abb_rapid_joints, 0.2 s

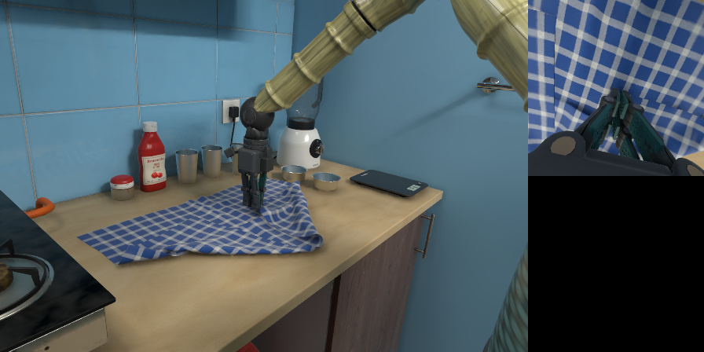R joints 137 16 10 95 -27 -46 9, 801 -278 857, 0 0 -100, 12 -99 0, 3. Torso joints 510. Camera 177 389 1233, 63 -71 -32, -74 -67 5
MoveAbsJ [136.7,16.3,10.2,94.7,-26.6,-45.8,8.7], vmax, fine, tool0;
g_MoveTo 2.7;
Set_torso [510.4];

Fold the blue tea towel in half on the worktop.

MoveAbsJ [139.0,16.6,10.1,95.0,-26.1,-47.8,8.1], vmax, fine, tool0;
g_MoveTo 4.6;
